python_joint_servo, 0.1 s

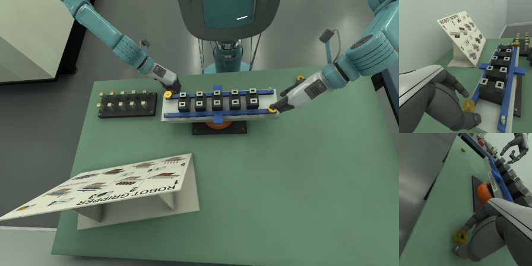R joints 80 74 -95 122 88 -38 -26, 400 -234 16, 0 0 -100, 39 92 0, 13, tips 15 26 124, 15 66 125, 7 43 74. L joints 76 44 -61 89 101 -64 2, 543 132 142, -31 -36 -88, -74 67 -1, 23, tips 16 -20 124, 15 -73 126, 7 -43 74. Torso joints 246. Base. Camera 850 -27 678, -36 -13 -92, -2 99 -13
right.servo_j([1.394, 1.293, -1.655, 2.128, 1.530, -0.657, -0.455])
right.gripper.move(0.013)
right.move_thumb(0.015, 0.026, 0.124)
right.move_index(0.015, 0.066, 0.125)
right.move_middle(0.007, 0.043, 0.074)
left.servo_j([1.335, 0.771, -1.071, 1.546, 1.755, -1.109, 0.028])
left.gripper.move(0.023)
left.move_thumb(0.016, -0.020, 0.124)
left.move_index(0.015, -0.073, 0.126)
left.move_middle(0.007, -0.043, 0.074)
torso.move(0.246)
base.move(0.000, 0.000, 0.000)

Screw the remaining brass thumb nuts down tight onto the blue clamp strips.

right.servo_j([1.407, 1.302, -1.644, 2.142, 1.539, -0.676, -0.448])
right.gripper.move(0.012)
right.move_thumb(0.016, 0.026, 0.124)
right.move_index(0.015, 0.065, 0.125)
left.servo_j([1.292, 0.899, -1.036, 1.716, 1.786, -1.146, -0.101])
